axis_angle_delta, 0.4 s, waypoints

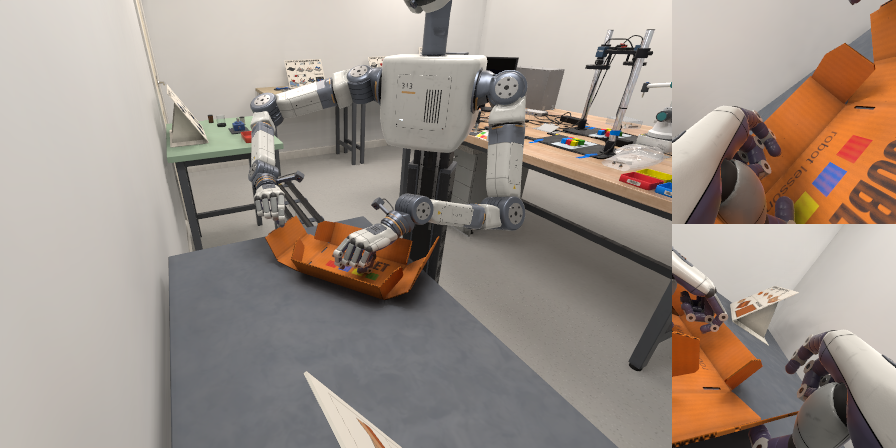R 591 -205 925, 48 47 -75, 53 53 67, 40, tips 25 10 117, 15 86 119, 6 43 74, -10 40 66, -22 39 60. L 612 1 868, 44 -21 -87, -77 41 -49, 25, tips 10 -18 106, 17 -72 107, 6 -44 74, -10 -40 66, -22 -39 60. Camera 1233 312 1367, -77 -43 -47, -48 88 -1

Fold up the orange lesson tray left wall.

right position: 1.4 1.6 -0.4; rotation: 0.17 -0.03 -0.98 1.1; gripper: 6.9; thumb: -0.4 -2.1 0.6; index: 0.0 1.7 0.6; middle: 0.0 0.0 0.0; ring: 0.0 0.0 0.0; little: 0.0 0.0 0.0
left position: 0.1 -0.1 -2.4; rotation: -0.84 -0.46 0.28 1.9; gripper: 2.9; thumb: 0.9 0.6 0.0; index: 0.0 0.0 0.0; middle: 0.0 0.0 0.0; ring: 0.0 0.0 0.0; little: 0.0 0.0 0.0
